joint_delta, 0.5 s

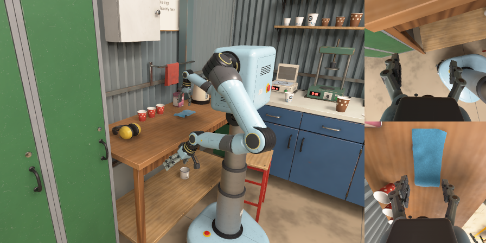R joints 39 10 73 9 -104 82, 589 -320 893, 11 0 -99, -99 -9 -11, 75. L joints -52 16 131 -1 -44 0, 207 291 777, 56 2 -83, -22 -96 -18, 104. Torso joints 487. Camera -463 1165 1449, 54 -76 -36, -81 -59 2

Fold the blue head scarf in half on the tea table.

R571498239478631505461 L500501500500500501500
